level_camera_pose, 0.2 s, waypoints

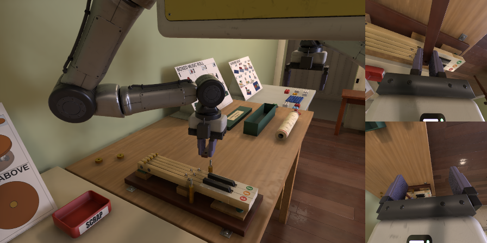R 397 184 777, 0 100 0, 84 0 -54, 94. L 65 329 601, 0 100 1, 93 0 -37, 18. Camera 455, -1 37 93, 100 1 0
R599546444500600500584500446094 L516582400500600501593500463018

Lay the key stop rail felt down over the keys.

L512582391500600500589500454012
